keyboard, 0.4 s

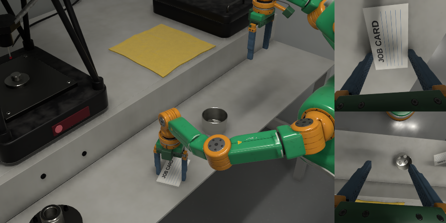R 280 652 1171, 0 100 0, -68 0 -74, 80. L -9 963 928, 0 100 0, 94 0 -33, 75. Camera 975, -1 61 79, 100 2 0

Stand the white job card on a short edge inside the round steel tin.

R> a1 L> r55 k1 e10 j1 x3
